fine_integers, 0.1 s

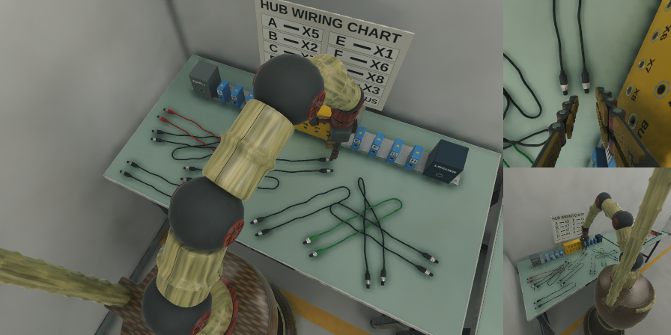R 660 -120 924, 0 1 -100, 93 38 0, 28. Base. Camera 76 -202 1923, 37 27 -89, 44 -89 -9
65982,-12000,92445,-17506,-26011,-33,2824,0,0,0

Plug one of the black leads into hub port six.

65806,-11718,92170,-17412,-26116,90,2824,12,10,-4
